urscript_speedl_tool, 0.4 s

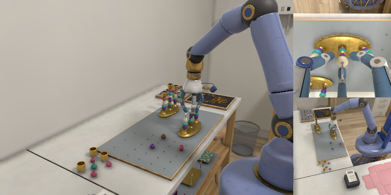R 201 405 980, 0 100 0, -89 0 -46, 36, tips 0 -26 147, 23 13 147, -22 13 147. Base. Camera 1330, 0 33 94, 100 0 0

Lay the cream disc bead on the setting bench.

speedl(in_tool([0.000, 0.000, 0.000, 0.00, 0.00, 0.00]), a=5)
rq_move(239)
set_thumb([0.000, 0.021, 0.000])
set_index([-0.014, -0.009, 0.000])
set_middle([0.018, -0.010, 0.000])
set_base([0.000, 0.000, 0.000])
